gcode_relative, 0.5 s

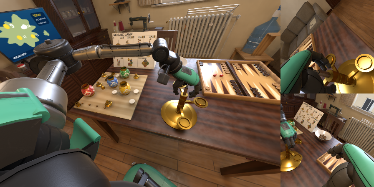R 512 -229 346, -10 37 -92, 73 66 19, 96, tips 15 -12 123, 21 106 124, 4 106 125, -13 107 122, -28 104 102. L 476 84 161, 13 2 -99, -35 94 -3, 41, tips 15 -19 124, 24 -74 125, 7 -75 125, -10 -40 64, -22 -40 57. Base. Head 35 37. Camera 154 50 476, 52 46 -72, 57 -81 -11

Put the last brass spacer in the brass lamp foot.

T2 G91 G1 X-3.6 Y1.1 Z53.2 A0.0 B0.0 C0.0 S40.9
T2 M100 (ring) 0.4 0.2 1.3
T2 M100 (little) 0.2 0.5 1.4
